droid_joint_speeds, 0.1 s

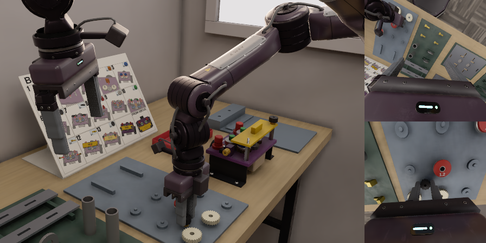R joints 79 -4 -113 66 -65 -1 -18, 462 58 24, 0 0 -100, -1 -100 0, 26. L joints 131 44 -135 90 -72 36 152, 523 287 304, -4 -14 -99, -36 92 -12, 110. Torso joints 850. Base. Camera 85 652 541, 51 -77 -38, -82 -57 3

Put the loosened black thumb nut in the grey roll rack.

[0.00, 0.00, 0.00, 0.01, 0.00, -0.01, 0.00, 0.63, 0.00, 0.00, 0.00, 0.00, 0.00, 0.00, 0.00, 0.00, 0.000, 0.000, 0.000, 0.00]
